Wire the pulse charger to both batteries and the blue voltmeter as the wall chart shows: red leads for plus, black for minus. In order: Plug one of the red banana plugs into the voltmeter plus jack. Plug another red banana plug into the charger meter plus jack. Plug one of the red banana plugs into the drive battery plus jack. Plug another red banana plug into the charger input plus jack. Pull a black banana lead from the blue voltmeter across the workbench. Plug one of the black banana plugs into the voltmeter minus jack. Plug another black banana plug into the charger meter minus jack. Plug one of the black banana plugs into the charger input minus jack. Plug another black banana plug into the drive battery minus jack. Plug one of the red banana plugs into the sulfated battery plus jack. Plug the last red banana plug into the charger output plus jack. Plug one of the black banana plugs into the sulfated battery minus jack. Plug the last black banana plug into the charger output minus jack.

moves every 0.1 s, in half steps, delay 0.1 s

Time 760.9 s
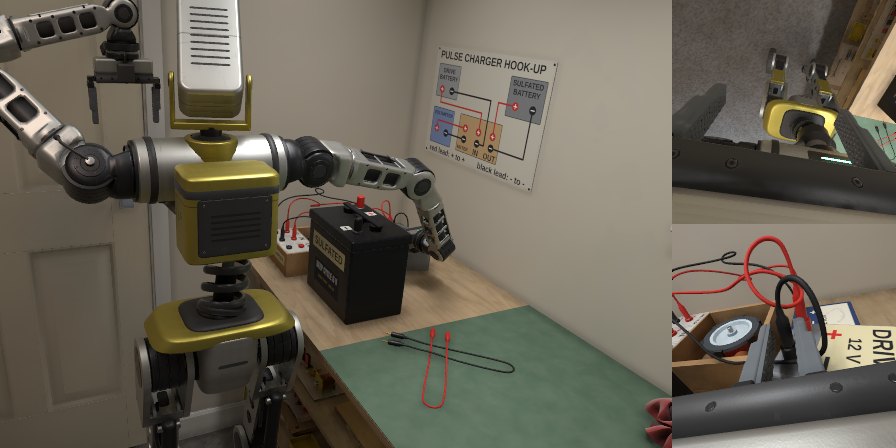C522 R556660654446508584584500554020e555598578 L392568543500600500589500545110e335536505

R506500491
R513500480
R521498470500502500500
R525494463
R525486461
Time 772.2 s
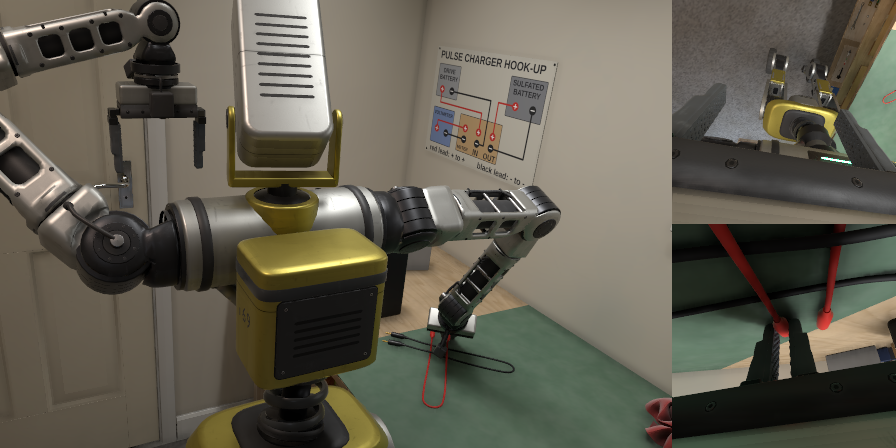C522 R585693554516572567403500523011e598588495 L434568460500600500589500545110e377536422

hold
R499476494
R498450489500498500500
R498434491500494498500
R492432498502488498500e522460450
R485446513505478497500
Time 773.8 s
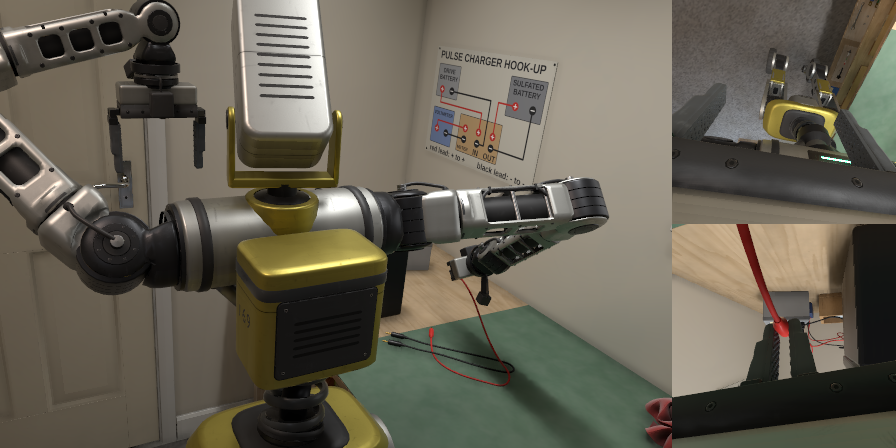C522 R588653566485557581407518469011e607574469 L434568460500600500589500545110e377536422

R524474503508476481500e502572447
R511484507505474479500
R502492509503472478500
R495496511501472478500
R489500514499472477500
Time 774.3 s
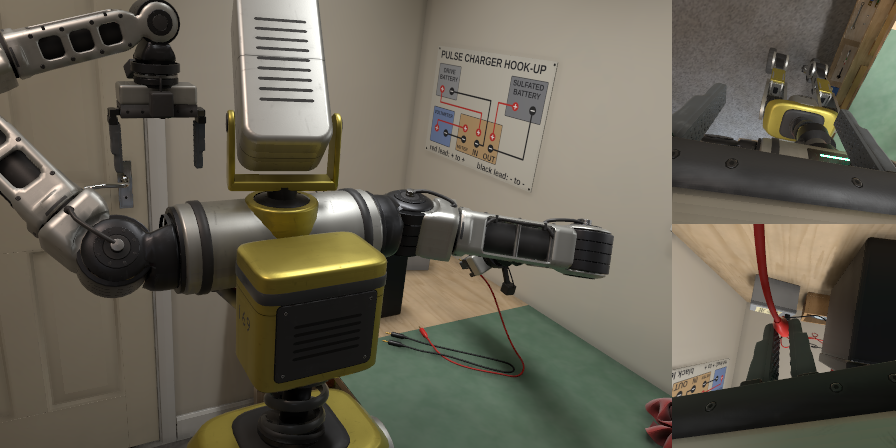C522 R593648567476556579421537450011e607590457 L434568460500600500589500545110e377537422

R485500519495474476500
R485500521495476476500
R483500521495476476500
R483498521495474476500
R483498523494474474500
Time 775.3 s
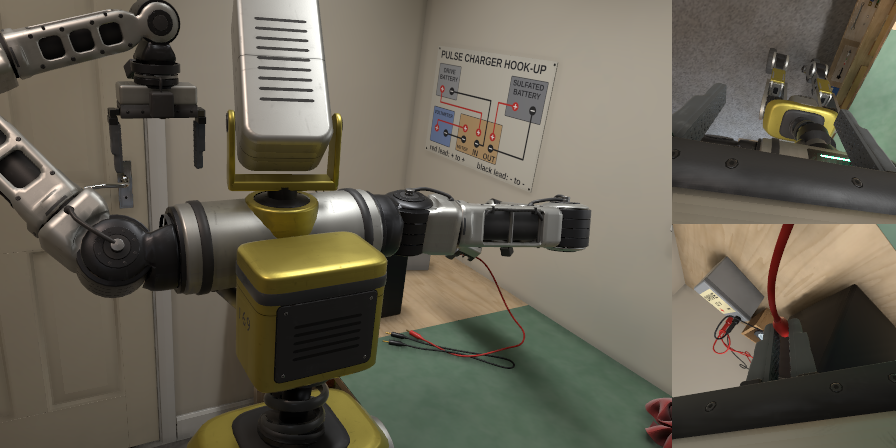C522 R584646579473575561475556421011e606586475 L434568460500600500589500545110e377537422

R479488530494478472500
R481484531496480470500
R479482530496480470500
R479480530496480472500
R476480532496480472500
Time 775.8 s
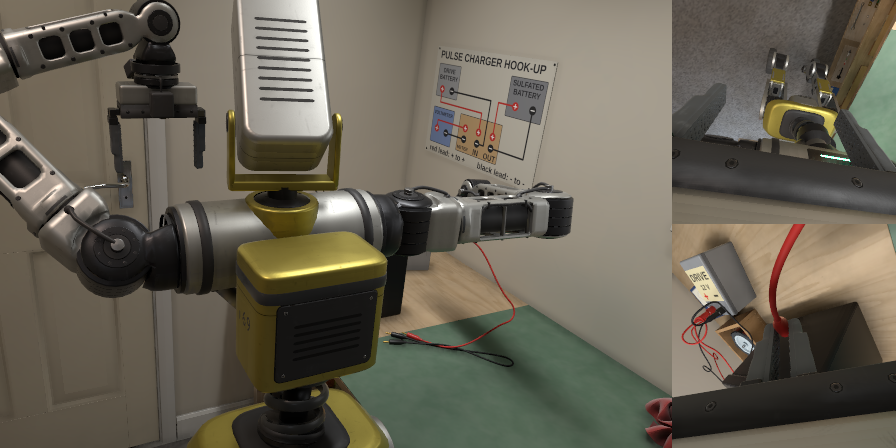C522 R578642587483583553507555416011e602585487 L434568460500600500589500545110e377537422

R474478533496480470500e477490548
R470474534499480469500
R468472532499480469500
R466472531499482469500
R462470532498482471500e467486548 Le500500502
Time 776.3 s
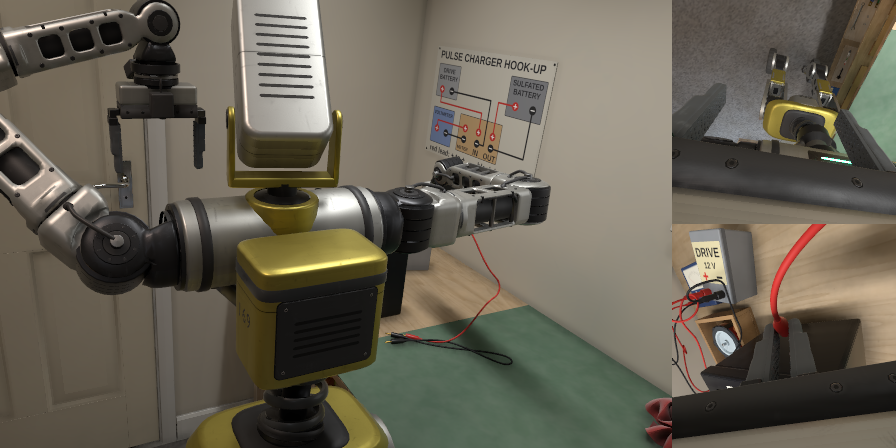C522 R571636596498587549536546419011e596583499 L434569460500600500589500545110e377536422

R460468534499482469500
R458464533501482469500
R452466532501484469500
R448462531501484467500
R442460530501482467500
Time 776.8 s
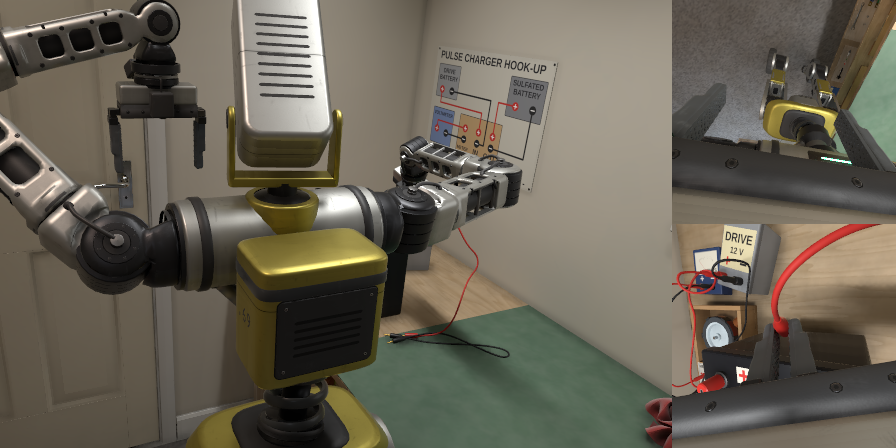C522 R559627605514586550560532427011e586579512 L434568460500600500589500545110e377536422

R439460525501482469500
R435460522503484470500
R432460521505486468500
R424458520505486468500
R418456516505486468500
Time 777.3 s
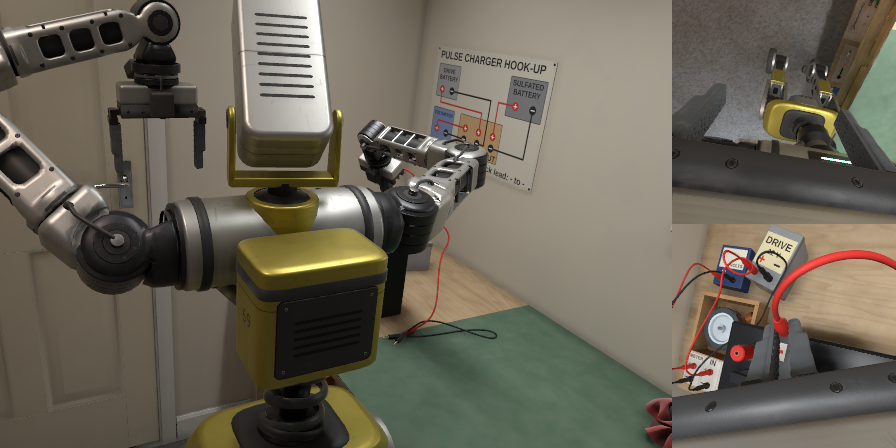C522 R541616611531578555577513438011e571574523 L434568460500600500589500545110e377536422

R426460512506488473500
R441470507504492480500
R464482504503494488500
R485492503
hold
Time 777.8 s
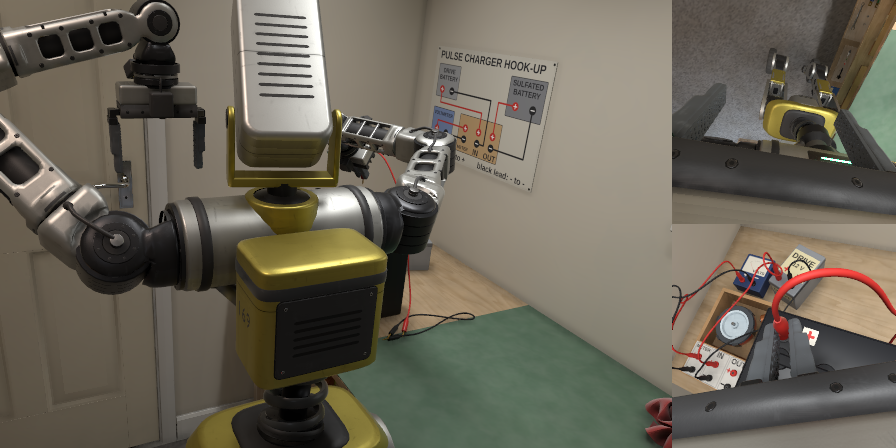C522 R526608614540569561584500445011e556570529 L434568460500600500589500545110e377536422

hold
hold
hold
hold
hold
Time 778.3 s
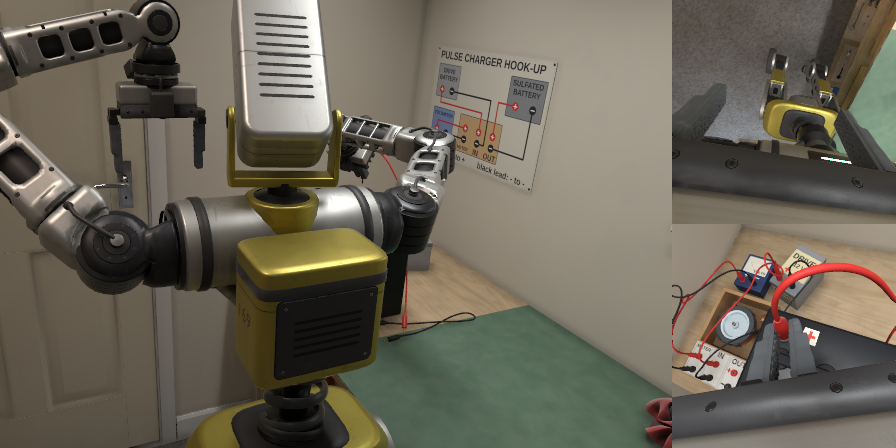C522 R526608614540569561584500445011e555570529 L434568460500600500589500545110e377536422

hold
hold
hold
hold
hold
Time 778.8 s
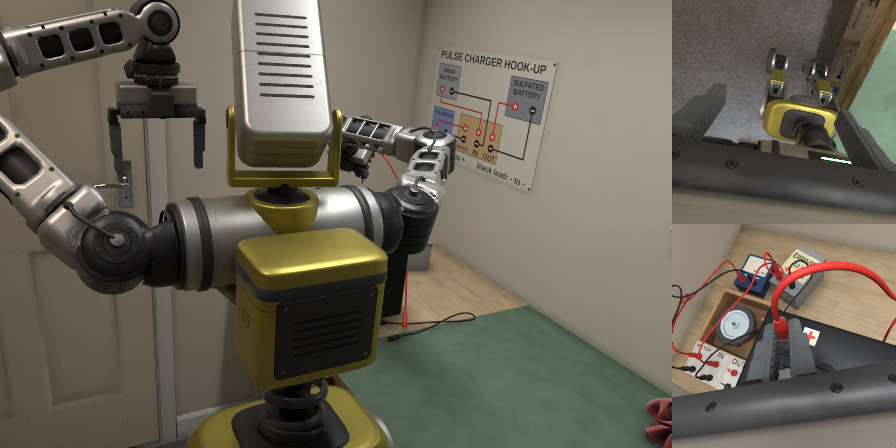C522 R526608614540569561584500445011e555570529 L434568460500600500589500545110e377536422

hold
hold
hold
hold
hold
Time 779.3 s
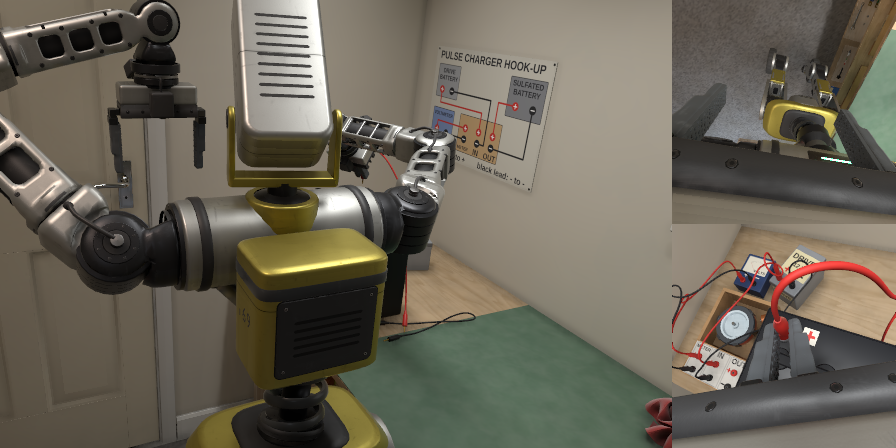C522 R526608614540569561584500445011e555570529 L434568460500600500589500545110e377536422

hold
hold
hold
R500506508498500500500
R503512515
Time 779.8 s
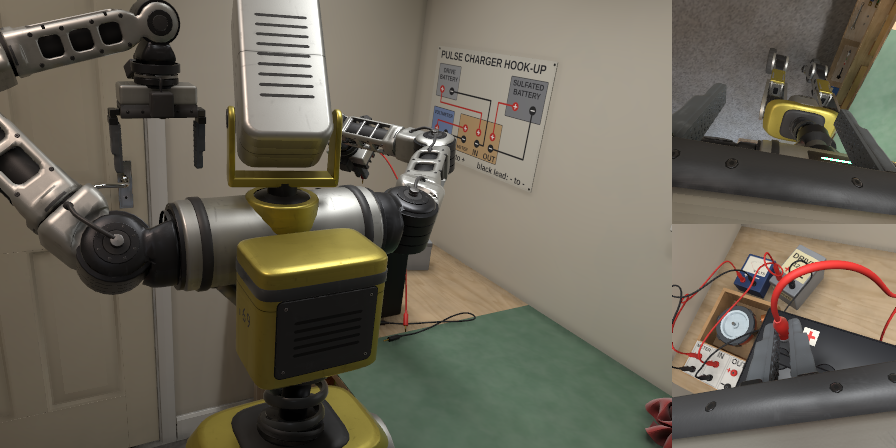C522 R526608614540569560584500445011e555570530 L434568460500600500589500545110e377536422

R501520521
R501524523
R501528523500500502500
R501528521
R501524515
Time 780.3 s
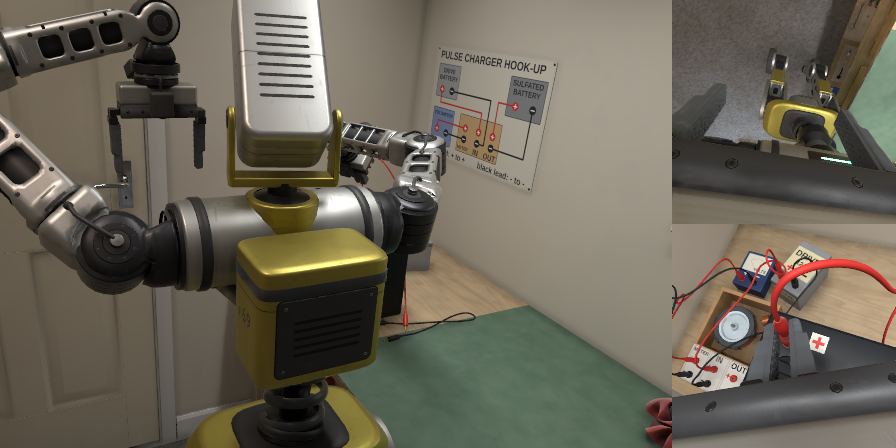C522 R527615620539570560584500445011e551573531 L434568460500600500589500545110e377536422

R500518508
hold
hold
R500500500
hold
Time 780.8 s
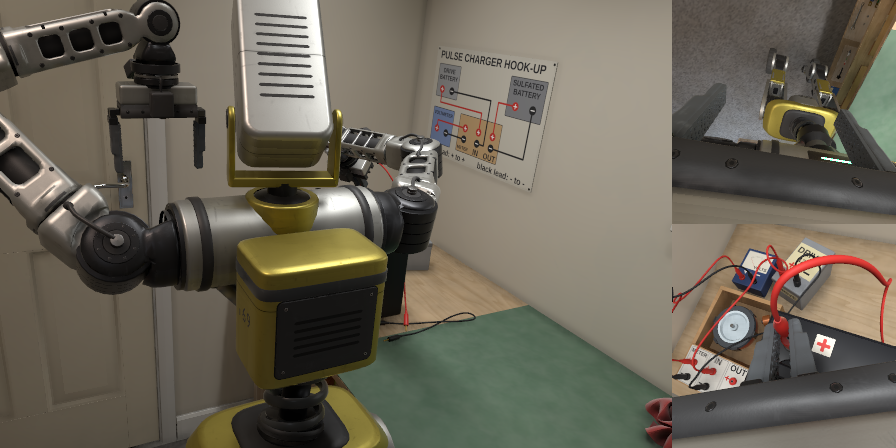C522 R527617621539570560584500445011e550575531 L434568460500600500589500545110e377536422

hold
hold
hold
hold
hold
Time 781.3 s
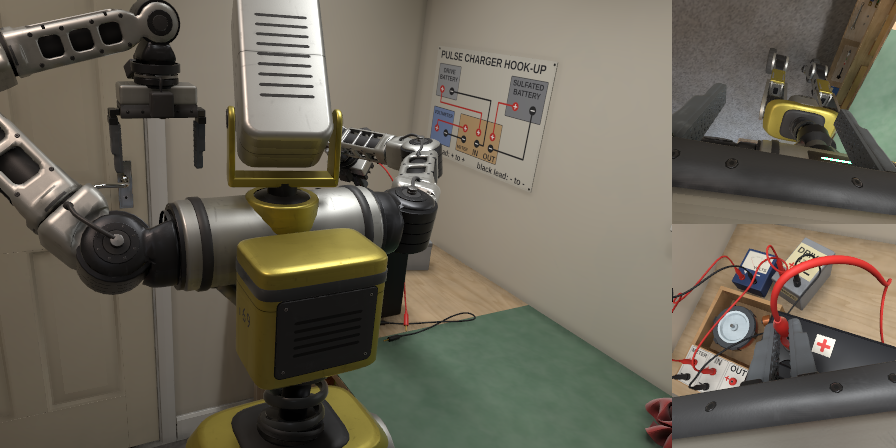C522 R527617621539570560584500445011e550575531 L434568460500600500589500545110e377536422

hold
R498502498
R499506496
R501508496
R500508498
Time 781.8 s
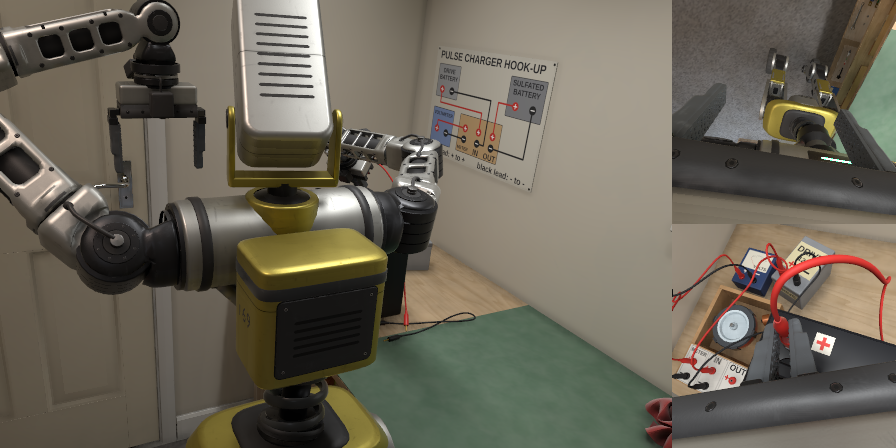C522 R527618621539570560584500445011e550575531 L434568460500600500589500545110e377536422

R500508498
R500508500
hold
hold
hold
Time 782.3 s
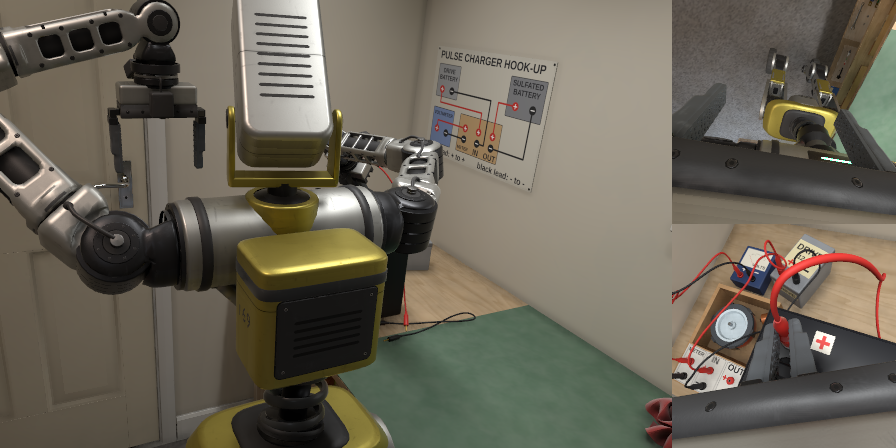C522 R527620620539570560584500445011e550576531 L434568460500600500589500545110e377536422

R500508500
R500514500
R500520500
R500524500
R500524500
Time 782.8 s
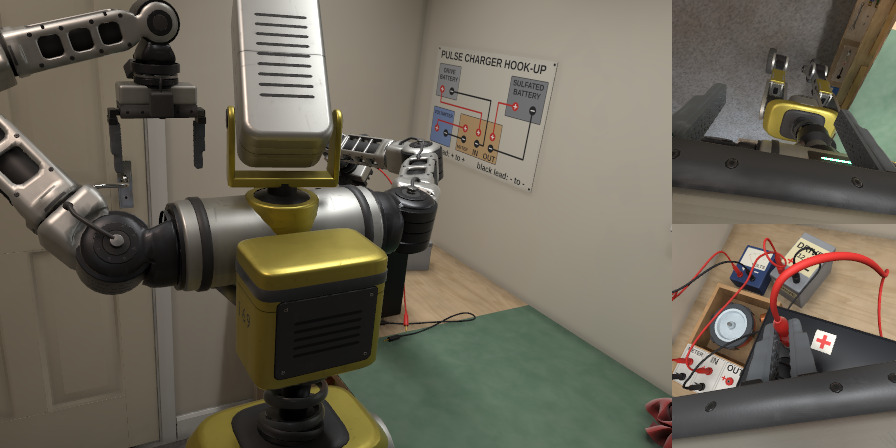C522 R527621620539569561584501445011e550576532 L434568460500600500589500545110e377536422

R500530500
hold
R500526500
hold
hold
hold
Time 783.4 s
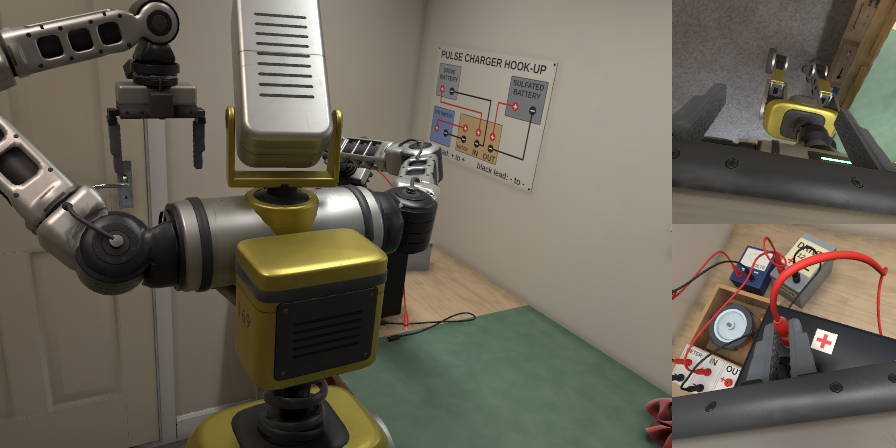C522 R527623620540569561584501445011e550577532 L434568459500600500589500545110e377536422

R500514500
R500508500
R500504500
R500498500
hold
hold
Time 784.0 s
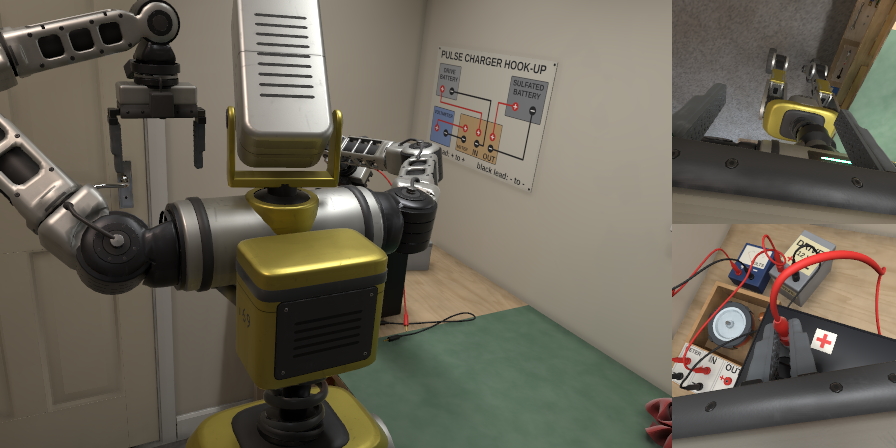C522 R527623621539570560584500445011e550577532 L434568460500600500589500545110e377536422

hold
hold
R500498500500500500517
hold
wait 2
R500500500
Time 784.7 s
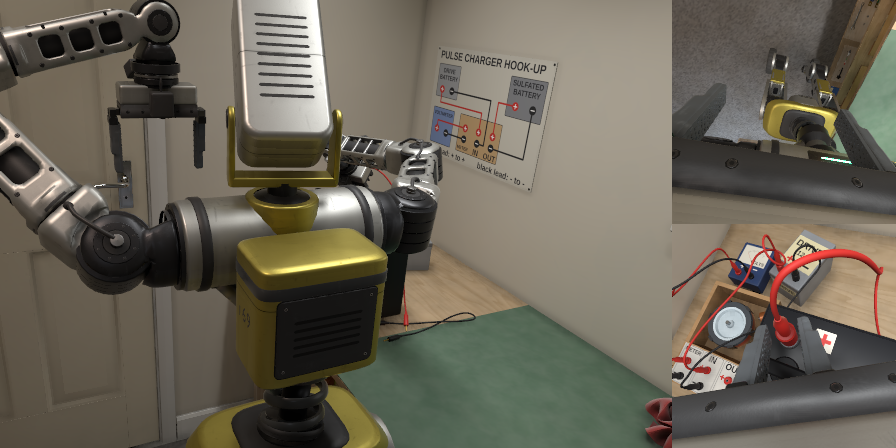C522 R527622621539570560584500445028e550577532 L434568460500600500589500545110e377536422

hold
hold
R491482488
R483464474500500498500
R494462462497498493500
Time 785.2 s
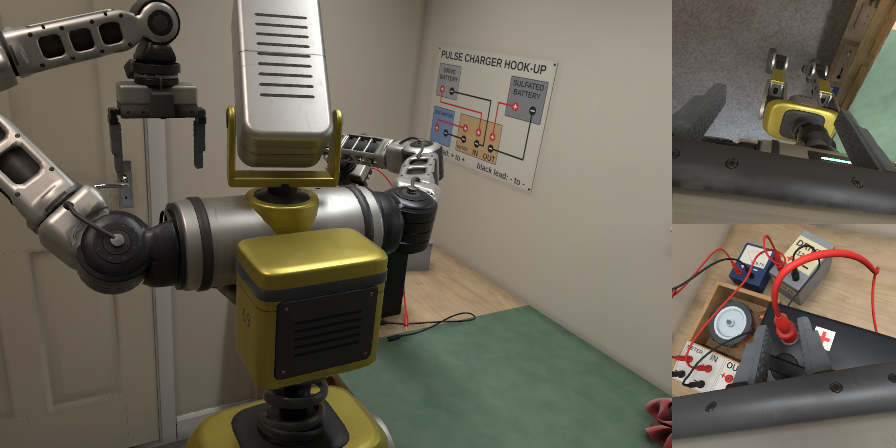C522 R525620619539570560584500445028e550576531 L434568460500600500589500545110e377536422

R517472453492498488500
R549486446487496483500e551480481
R573496439484494480500
R582506438482496480500
R581514440480498481500
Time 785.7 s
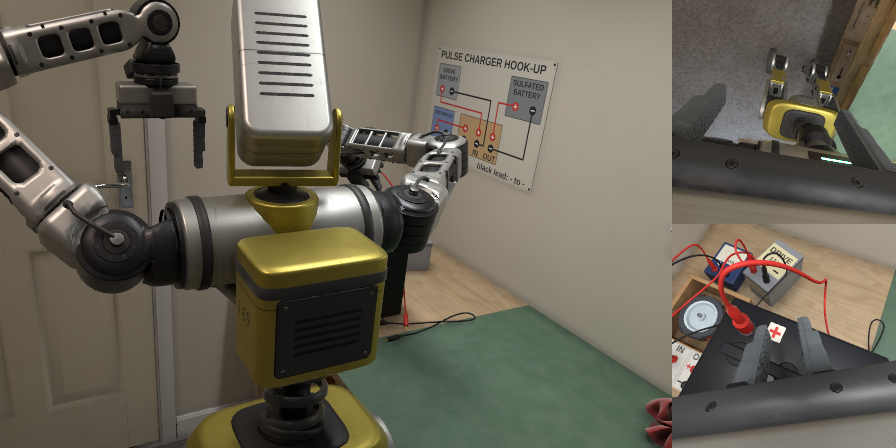C522 R536615605546569555585484450028e562571527 L434568460500600500589500545110e377536422

R577520442479500483500
R573524439479500485500
R570528436478500489500
R564530435477500491500
R559536431475500492500
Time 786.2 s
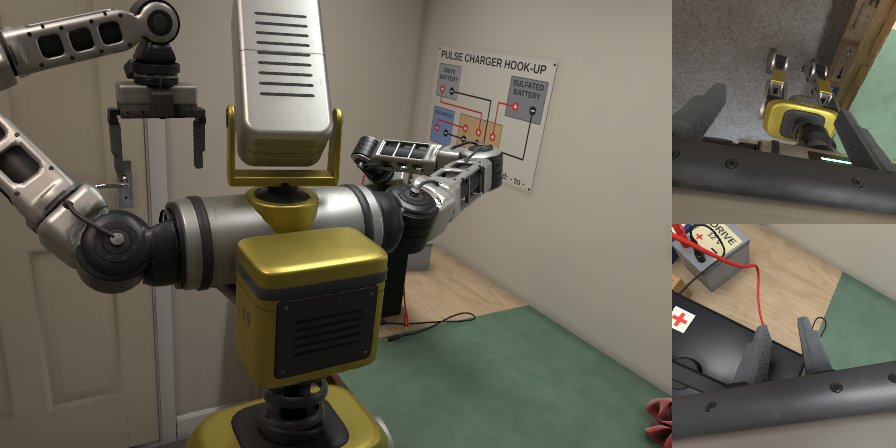C522 R555621588555572542582463455028e578573518 L434568460500600500589500545110e377536422

R551540428475498492500
R544544424474498496500
R538544422474496498500
R532546423471494502500
R528550422470494504500
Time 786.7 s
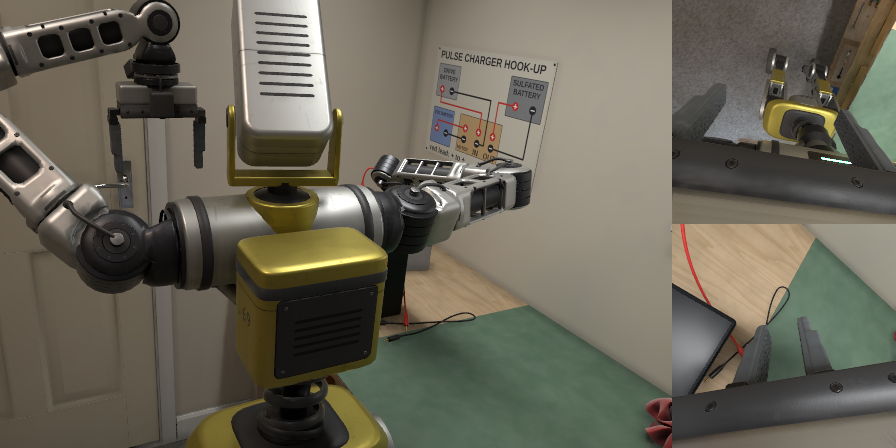C522 R568632568557577527581451469028e589579508 L434568460500600500589500545110e377536422

R520554422472492506500
R511556423472492508500
R505556425471490512500
R498556428472488516500
R492558437475488521500
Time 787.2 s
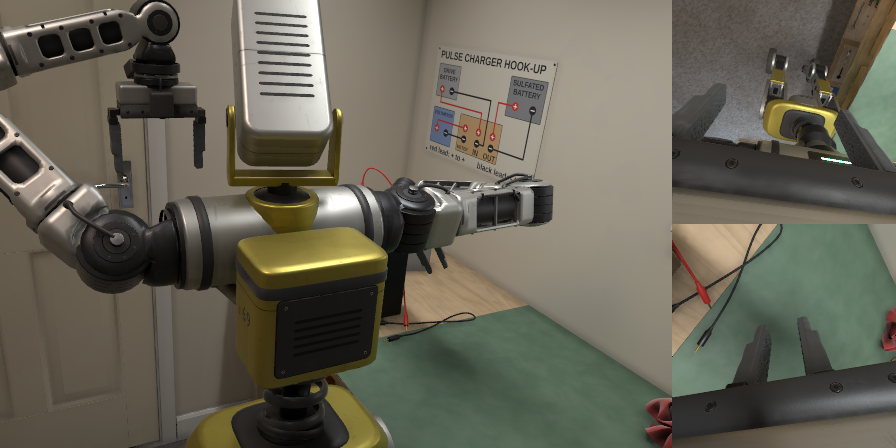C522 R571646547549587509587452489028e597583497 L434568460500600500589500545110e377536422

R487562448476490523500e514514474
R483562465480490526500
R479562483487492530500
R479558510494496534500
R478556534503498533500
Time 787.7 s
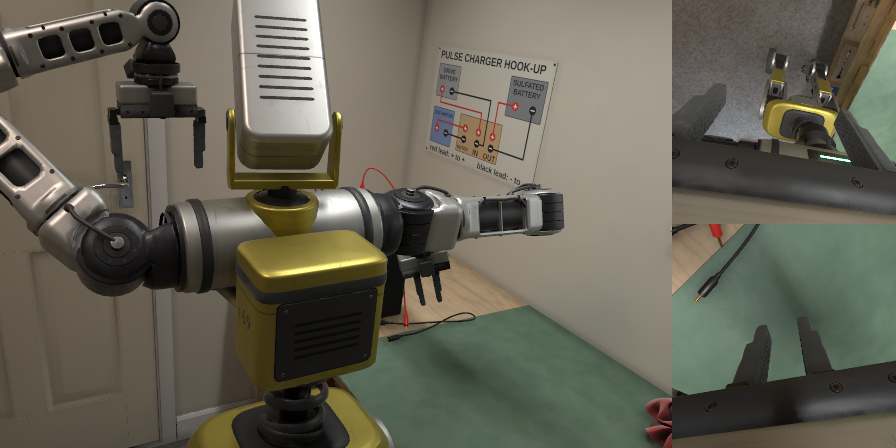C522 R567663538527596497596473504028e600586491 L434568460500600500589500545110e377536422

R479554557511500531500
R480548571518502531500
R482542580522504528500
R486534581523504524500
R489526567520504519500
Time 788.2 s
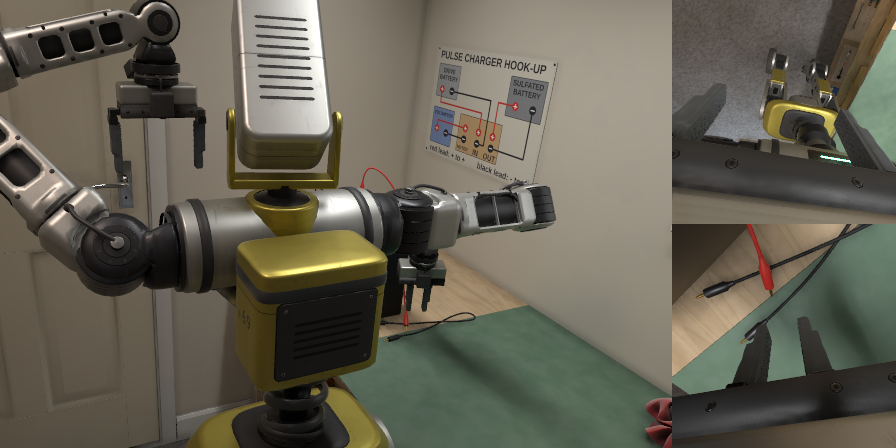C522 R562677557498599512600502501028e597586498 L434568460500600500589500545110e377536422

R493516548516502512500
R497506524509502506500
hold
hold
hold
R498510502
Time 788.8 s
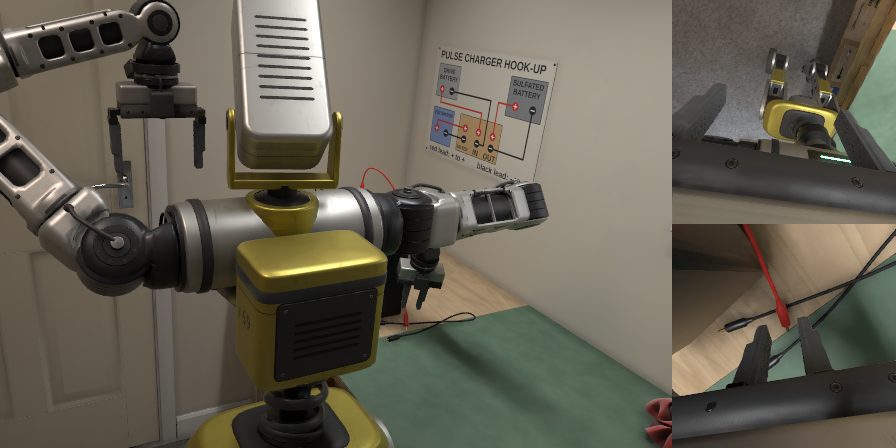C522 R561679563492598519600508500028e595586500 L434568460500600500589500545110e377536422

R496520501500498500500
R495530503
R495536505
R495538505
R497536505
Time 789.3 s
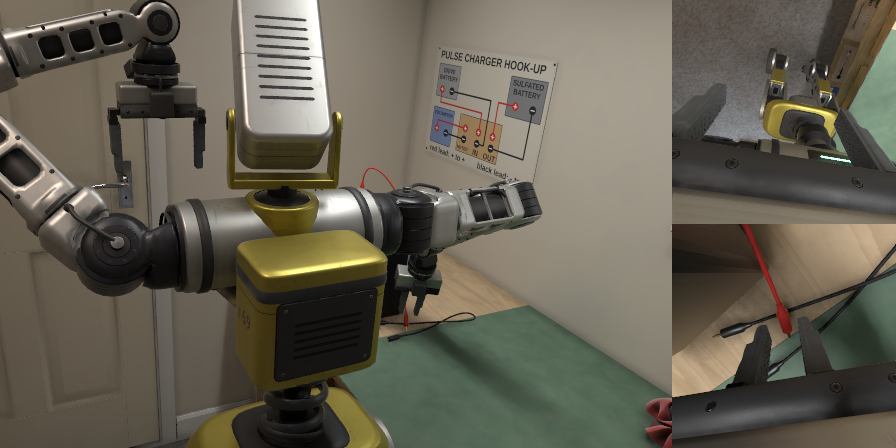C522 R560685564492598519600508501028e593587504 L434568460500600500589500545110e377536422

R499528506
R499518504
R500508502
hold
R500500500
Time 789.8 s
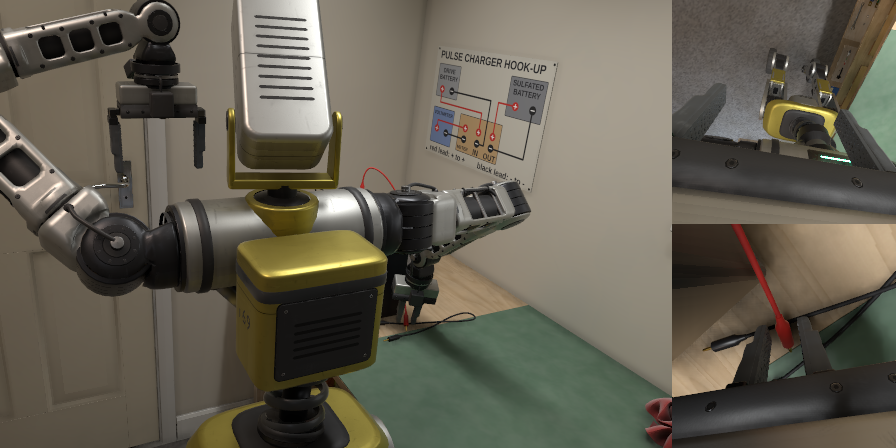C522 R559692565492598519600508501028e589589508 L434568460500600500589500545110e377536422

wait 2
R500504502
R500508502
R500508502
hold
R500500500
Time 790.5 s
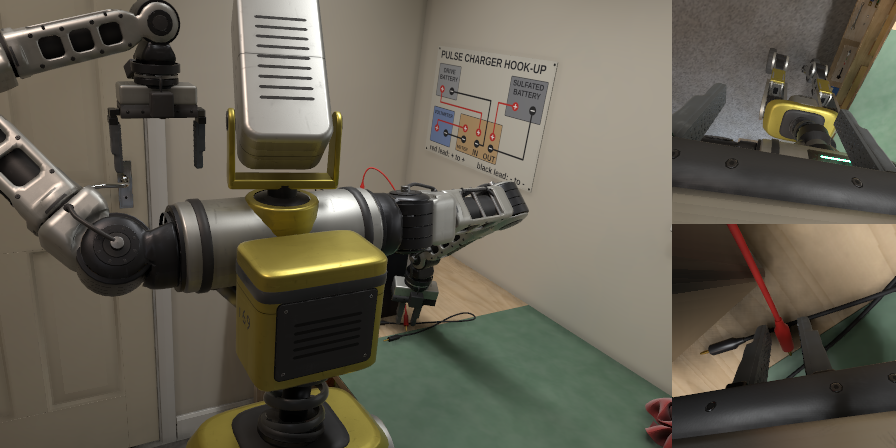C522 R559693565492598519600508501028e589589509 L434568460500600500589500545110e377536422

hold
R500500500500500500472
hold
hold
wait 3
R503476497
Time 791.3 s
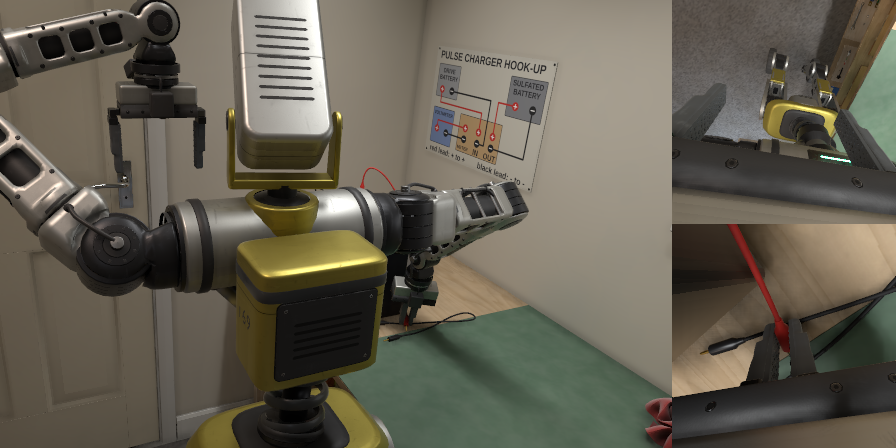C522 R559693565492598519600508501011e589589509 L434568460500600500589500545110e377536422

R504448493
R507424485
R511414478500504500500
R518410475502512500500
R520410474502520502500
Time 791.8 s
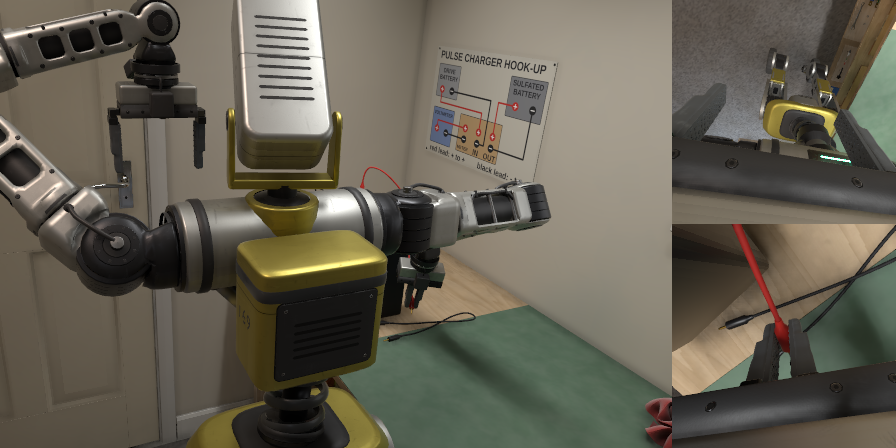C522 R561676562492598520600508499011e596586499 L434568460500600500589500545110e377536422

R511410478506524508500
R498412483511526513500
R484416488514526518500
R471420491516524520500
R464424494517524522500
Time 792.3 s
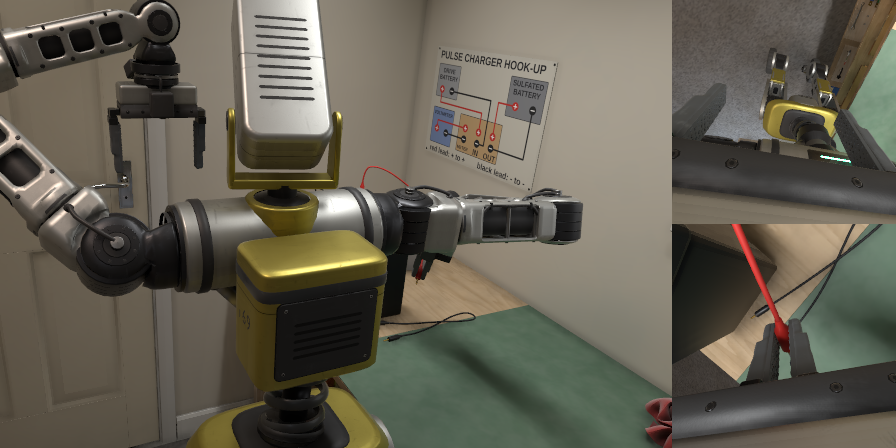C522 R561652557488594531595520478011e604585481 L434568460500600500589500545110e377536422

R460424497517522522500
R454422502518522520500e503512478
R453418508518522519500
R460412514515524514500
R469412518511524507500
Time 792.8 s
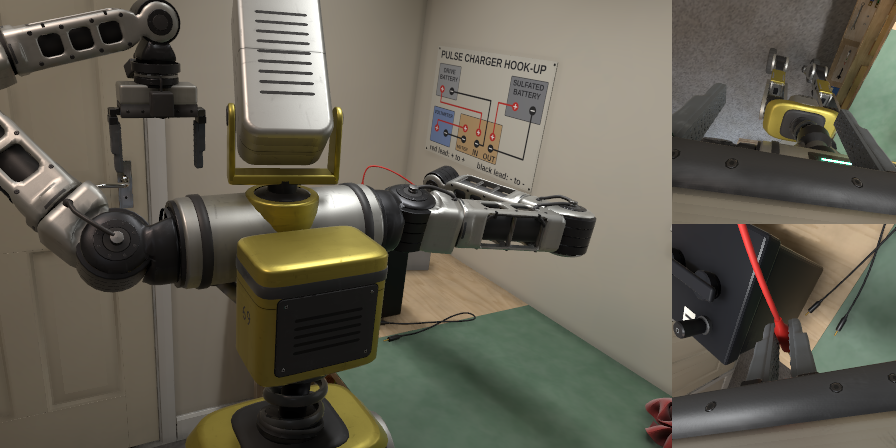C522 R550630557480584550583541464011e606587473 L434568460500600500589500545110e377535422

R479412528508524494500
R488418536504524482500
R486426544501522476500
R478434544500520471500
R461442545501516467500
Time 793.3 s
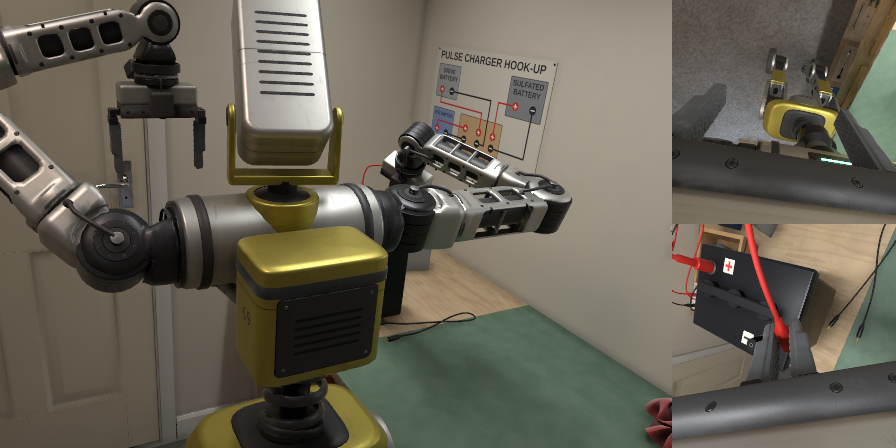C522 R544608566501583556579534448011e601582490 L434568460500600500589500545110e377535422

R443452543503512468500
R428468537503508470500
R418484529504504474500
R411494521503502476500
R407498514503500478500e403472558
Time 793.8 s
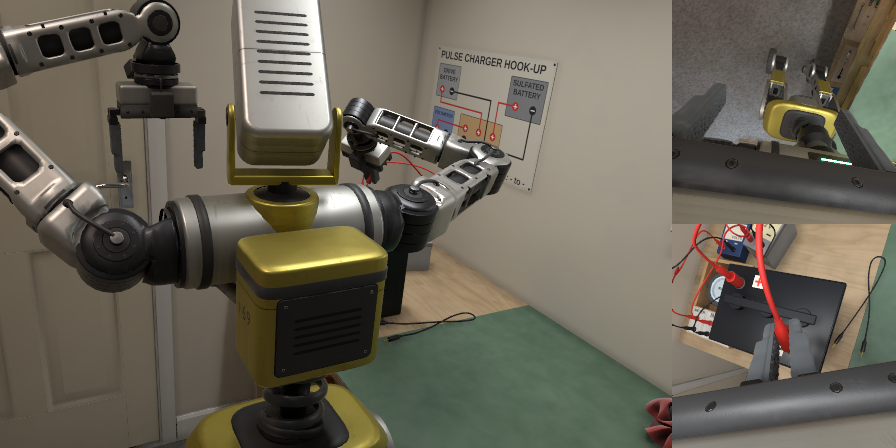C522 R527599576528578557580514442011e580573517 L434568460500600500589500545110e377535422

R406500505504498484500e408466543
R408504498503496486500e413458530
R409514494503494488500e413452521
R414522491502494490500e413452513
R431522488502496492500e429462506
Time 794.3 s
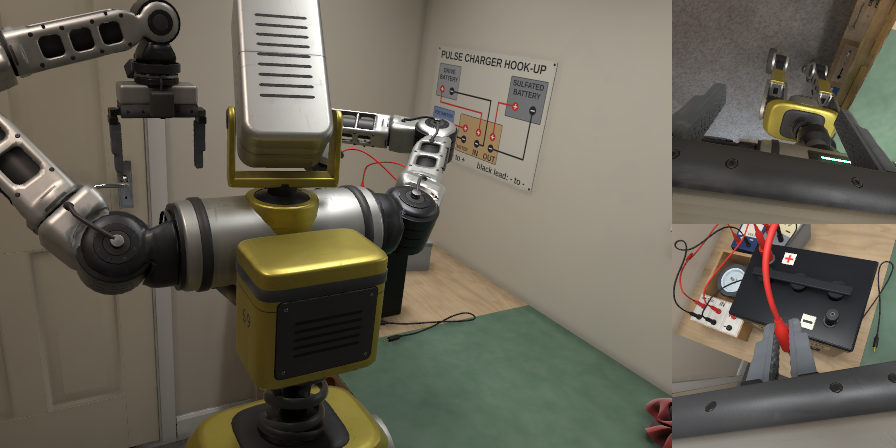C522 R500602576538571560583503444011e550561529 L434568460500600500589500545110e377536422

R453518489501496494500
R477510493
hold
hold
hold
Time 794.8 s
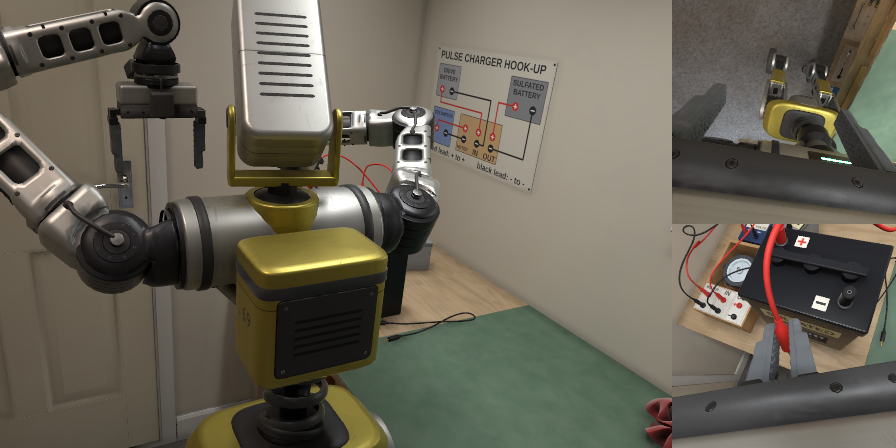C522 R493604574539569561584501446011e543559529 L434568460500600500589500545110e377536422

hold
hold
R500500502
hold
R500500502
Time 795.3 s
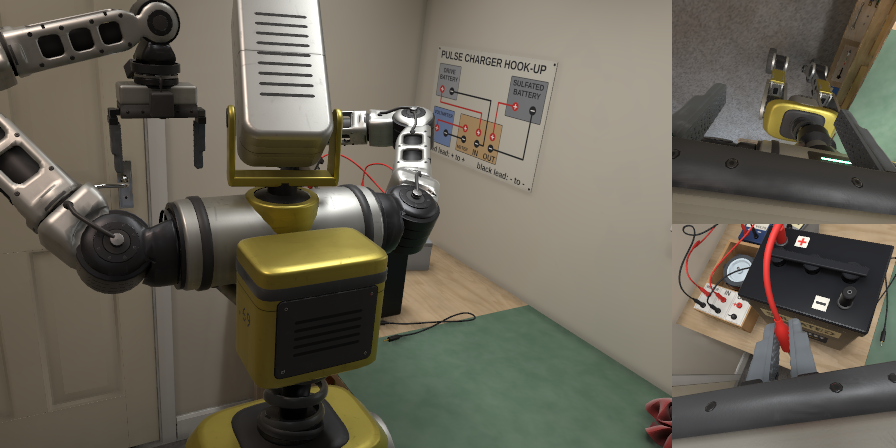C522 R493604574539569561584501446011e543559529 L434568460500600500589500545110e377536422

hold
hold
B501500500
B508500500
B520500500
B534500500
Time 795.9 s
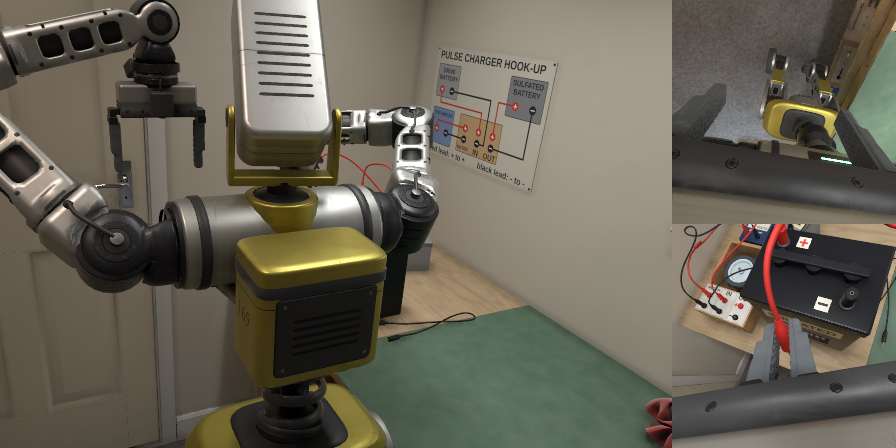C522 R492604577538569561584501446011e541559533 L433568462500600500589500545110e375536425

B546500500
B554500500
B560500500
B561500500
B559500501
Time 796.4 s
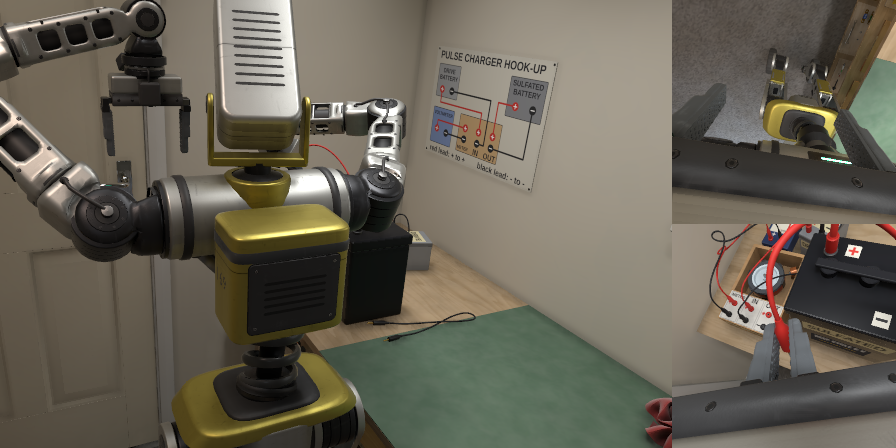C522 R480604601538569561584501446011e531559553 L421568486500600500589500545110e365536445

B554500501
B545500500
B533500500
R503496497500500500500 B520500500
hold
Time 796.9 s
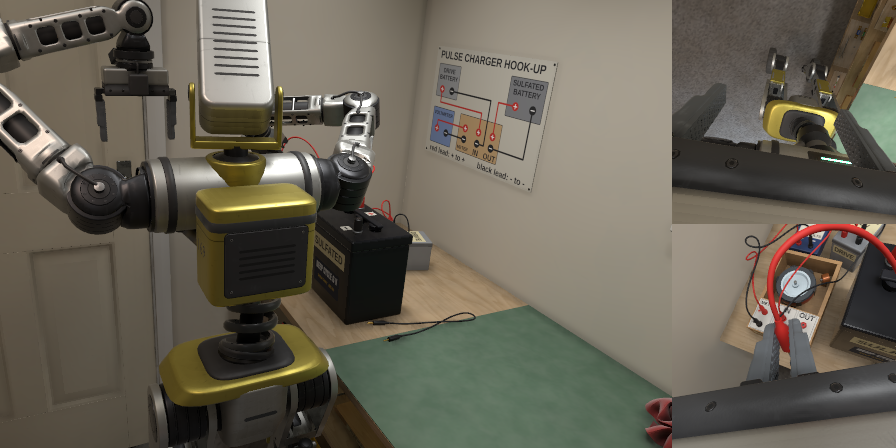C522 R469605623539570561584500446011e519559577 L410569509500600500589500545110e353536469

R501496496
hold
hold
hold
hold
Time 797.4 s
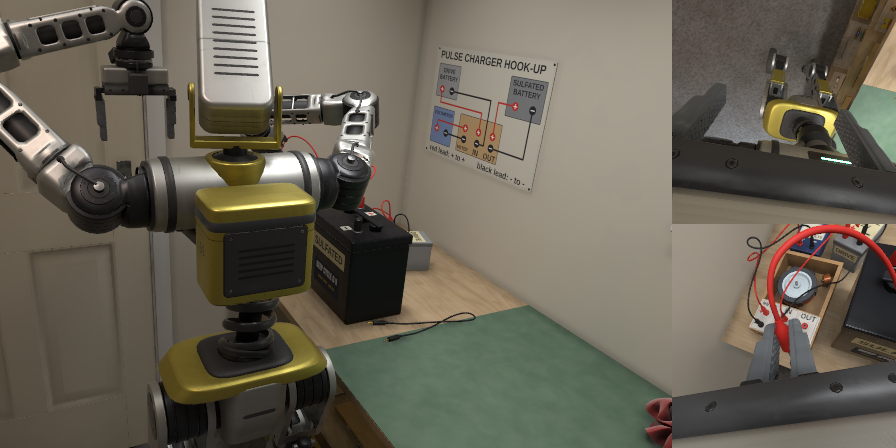C522 R469604623539570561584501446011e518559578 L410568508500600500589500545110e352536470

hold
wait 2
R500502500
R501518504505504495500e485496501
R500536508510510492500e471496502
R499552512515514489500
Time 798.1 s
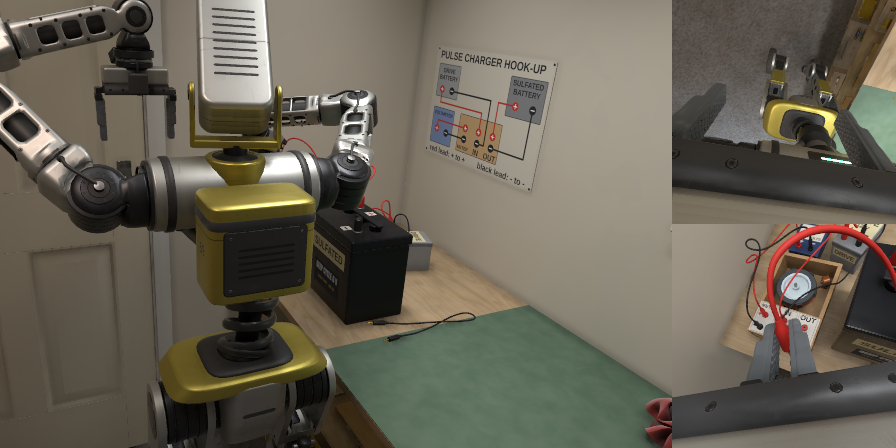C522 R469607624542567561583500444011e517559578 L410568509500600500589500545110e352536471

R503564515518516486500
R507570516518516484500
R507570514518516484500
R507570514518516484500
R509572514518516486500
